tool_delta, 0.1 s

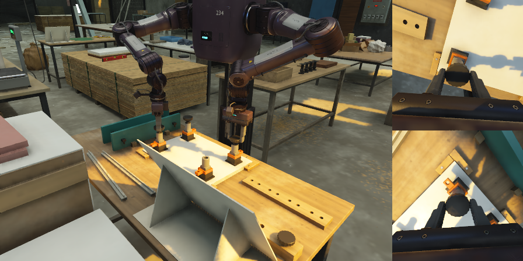R -161 490 1113, 0 100 0, -7 0 100, 47. L 167 491 1006, 0 100 0, -83 0 56, 47. Base. Camera 625, 0 42 91, 100 -1 0

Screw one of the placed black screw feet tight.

R499500502500500558494 L500500501500500559490 B500500500
